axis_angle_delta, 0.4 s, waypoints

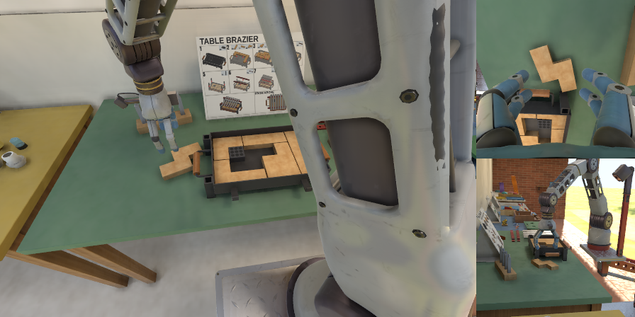R 743 325 124, 0 1 -100, 100 8 0, 83, tips 18 -50 147, 18 50 147, -18 49 147, -18 -50 146. Base. Camera 307 179 503, 65 -9 -76, -14 -99 0

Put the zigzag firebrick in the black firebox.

position: -0.5 0.6 -3.7; rotation: 0.00 0.00 1.00 11.0; gripper: 9.0; thumb: 0.0 -0.4 0.0; index: 0.0 0.5 0.0; middle: 0.0 0.5 0.0; ring: 0.0 -0.4 0.0
base: 0.0 0.0 0.0
